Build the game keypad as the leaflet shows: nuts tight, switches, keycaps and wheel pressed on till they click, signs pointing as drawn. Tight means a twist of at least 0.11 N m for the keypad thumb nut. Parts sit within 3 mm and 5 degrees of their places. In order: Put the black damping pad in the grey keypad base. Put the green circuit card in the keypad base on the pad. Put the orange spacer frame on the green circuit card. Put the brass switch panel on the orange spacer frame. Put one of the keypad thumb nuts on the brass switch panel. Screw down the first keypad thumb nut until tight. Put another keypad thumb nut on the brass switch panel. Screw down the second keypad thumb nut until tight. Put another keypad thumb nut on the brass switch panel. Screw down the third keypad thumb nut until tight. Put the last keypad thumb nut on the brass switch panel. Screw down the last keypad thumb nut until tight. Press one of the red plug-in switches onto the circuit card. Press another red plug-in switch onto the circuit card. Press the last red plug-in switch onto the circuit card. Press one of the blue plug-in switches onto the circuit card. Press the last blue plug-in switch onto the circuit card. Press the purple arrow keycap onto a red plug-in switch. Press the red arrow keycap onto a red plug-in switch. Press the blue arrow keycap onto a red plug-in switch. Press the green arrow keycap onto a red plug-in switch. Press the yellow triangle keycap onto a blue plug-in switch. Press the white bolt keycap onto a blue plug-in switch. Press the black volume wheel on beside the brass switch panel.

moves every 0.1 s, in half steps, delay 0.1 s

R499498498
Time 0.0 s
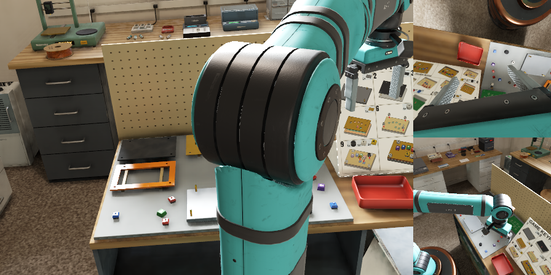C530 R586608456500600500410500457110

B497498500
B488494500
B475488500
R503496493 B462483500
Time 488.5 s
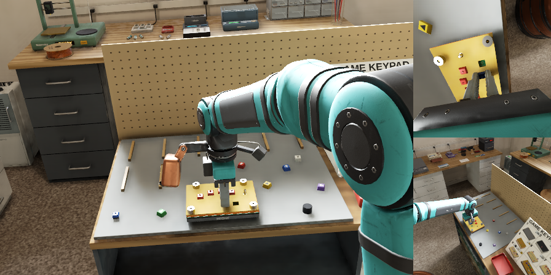C530 R504666452500600500505500400015

R500498500
R500496500
R500494500
R500492500
R500490500
hold
R500490500
R500490500
hold
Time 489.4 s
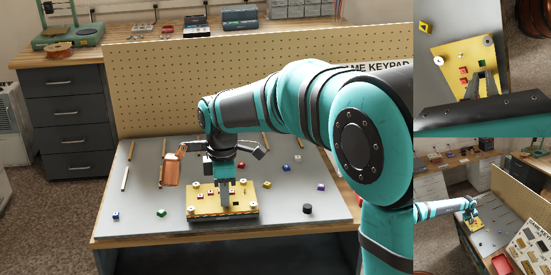C530 R504666452500600500505500400015

hold
R500498500500500500497
R500498500500500500509
R500498500500500500497
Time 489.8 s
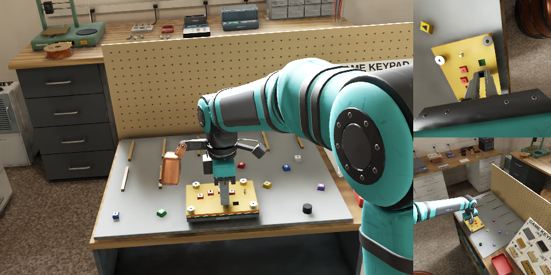C530 R504665452500600500505500400013

hold
hold
R502502499500500500497
hold
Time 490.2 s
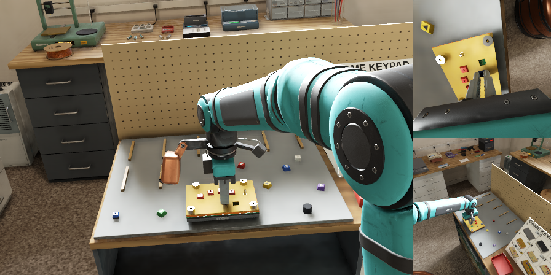C530 R504665452500600499505499400004

R500502500
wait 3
R500502500503500500500
hold
hold
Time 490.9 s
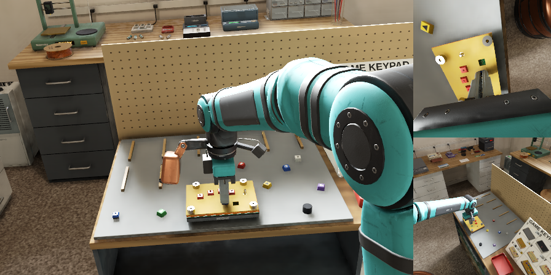C530 R504665452500600500505500400004

hold
R500502500500500500509
hold
hold
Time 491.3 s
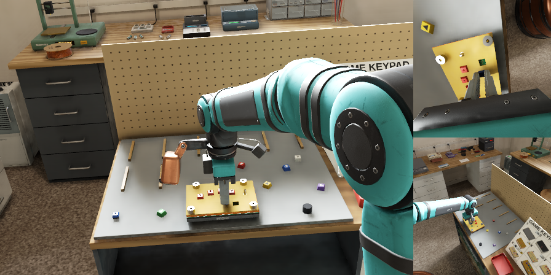C530 R504665452500600500505500400013

hold
R500498497500500500505
R500490497
R500478497501498502509
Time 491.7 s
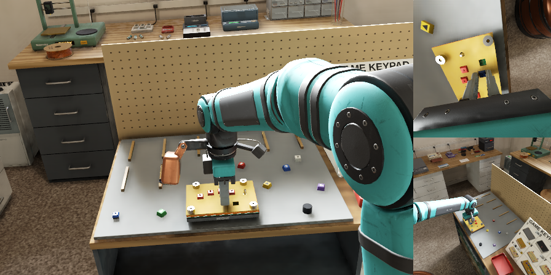C530 R504665452500600499505499400018

R500468497
R499470498
R492478499500498500500
R483488500
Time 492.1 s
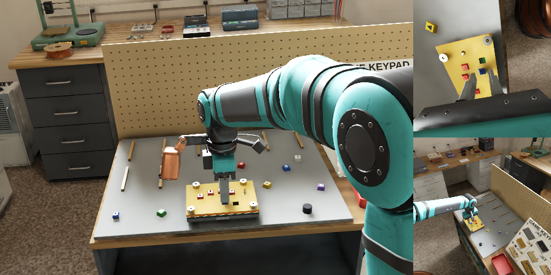C530 R504661452499600500506500400027

R470494499502496499500
R456496500
R442498497500496500500
R428500495
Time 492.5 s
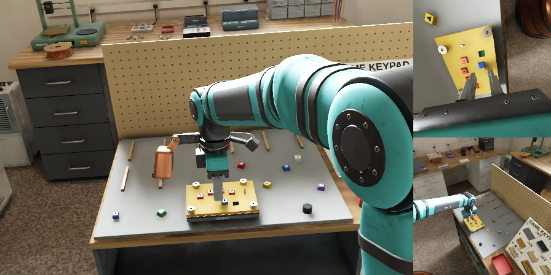C530 R498661452500600500507500400027

R418502495500498500500
R411502495500498500500
R403498498
R398498498500496500500
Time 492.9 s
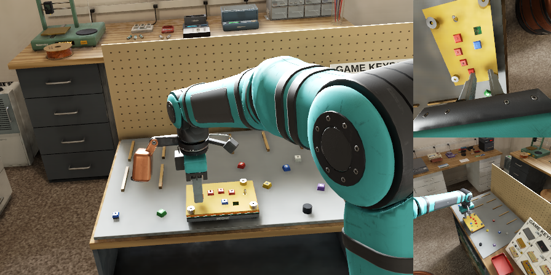C530 R487661452500600500508500400027

R397496497
R395496493
R394496492501498502500
R392496493501496502500
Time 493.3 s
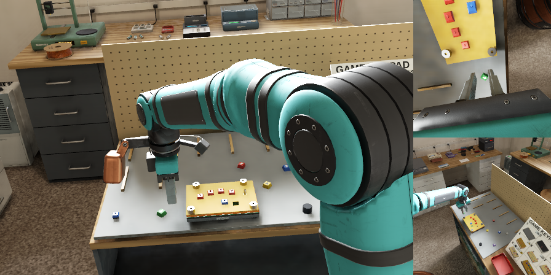C530 R469661451500600500510500400027

R392498493
R397498492
R405500491498498501500
R415500491498496501500
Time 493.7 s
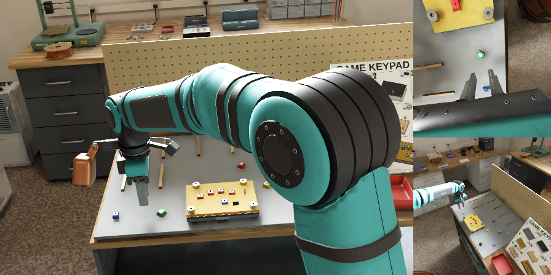C530 R453661450500600500511500401027

R427500493
R439502494
R452502497501498502500
R463510499501498502500
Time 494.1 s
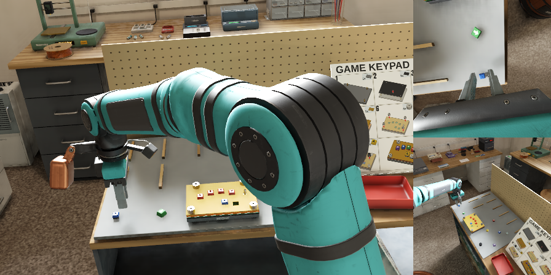C530 R443661449500600500513500401027

R471522501
R480528502500498500500
R487530502500498500500
R493522500
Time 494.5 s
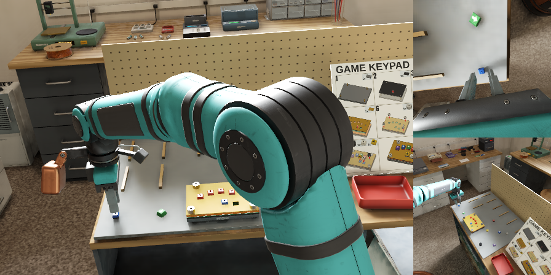C530 R438666450500600500514500401027

R497514500
hold
R502500499
hold
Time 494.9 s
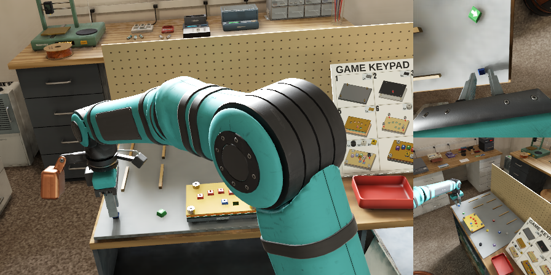C530 R437668450500600500514500401027

hold
hold
hold
R504496499
R506496501
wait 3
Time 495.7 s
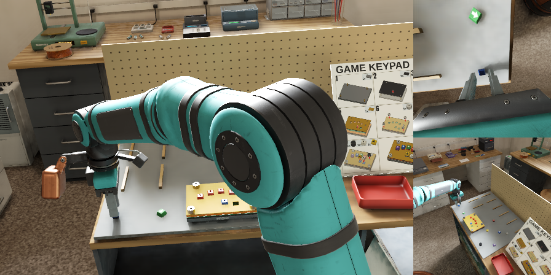C530 R438668450500600500514500401027

R502498499
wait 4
R502500499
R502502499
R502506499
R500508500500502500500
R500510500
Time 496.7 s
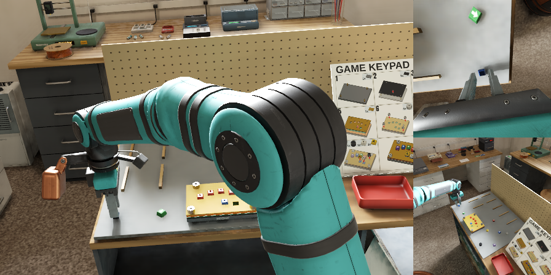C530 R438668450500600500514500401027

R502512499
R502510499
R503508498
hold
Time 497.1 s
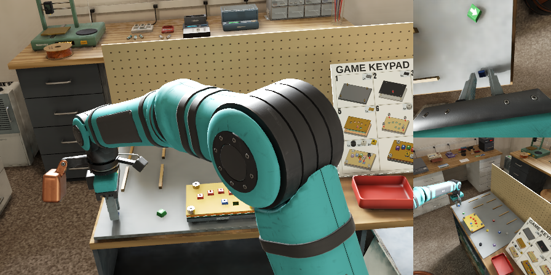C530 R438671450500600500514500401027

R502500499
hold
R502496499501500502493
hold
